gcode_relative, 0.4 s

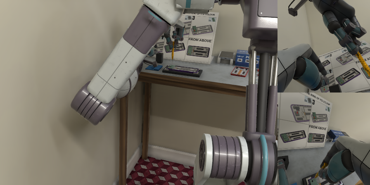R 638 249 944, 10 -5 -99, 56 -82 10, 0, tips 22 46 153, 25 67 155, 9 56 78. L 706 349 906, 88 -31 -36, -41 -10 -91, 0, tips 22 -45 154, 25 -71 155, 9 -55 93. Base. Camera -818 214 1254, 92 13 -37, 15 -99 3

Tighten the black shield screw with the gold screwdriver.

T1 G91 G1 X0.1 Y1.5 Z0.4 A0.1 B-0.4 C26.1 S0.3
T2 G91 G1 X0.0 Y0.0 Z0.0 A0.0 B0.0 C0.0 S0.6
